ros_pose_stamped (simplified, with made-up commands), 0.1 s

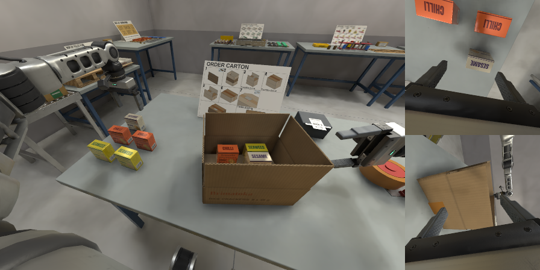R 455 -235 178, -28 93 -24, -7 23 97, 110. L 528 499 146, 4 -1 -100, -3 100 -1, 101. Base. Head 18 42. Camera 119 26 451, 71 23 -67, 31 -95 0
right_pose: {position: {x: 0.4545, y: -0.2346, z: 0.1779}, orientation: {x: 0.117, y: -0.778, z: -0.610, w: 0.091}}
right_gripper: {position: 0.1099}
left_pose: {position: {x: 0.5280, y: 0.4985, z: 0.1455}, orientation: {x: -0.013, y: 1.000, z: -0.006, w: 0.021}}
left_gripper: {position: 0.1011}
base: {forward: 0.0000, left: 0.0000, turn_left: 0.000}
head: {pan: 0.314, tilt: 0.733}

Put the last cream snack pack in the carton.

right_pose: {position: {x: 0.4548, y: -0.2345, z: 0.1780}, orientation: {x: 0.117, y: -0.778, z: -0.610, w: 0.091}}
left_pose: {position: {x: 0.5384, y: 0.5176, z: 0.1375}, orientation: {x: -0.002, y: 1.000, z: 0.001, w: 0.026}}
base: {forward: 0.0000, left: 0.0001, turn_left: 0.000}
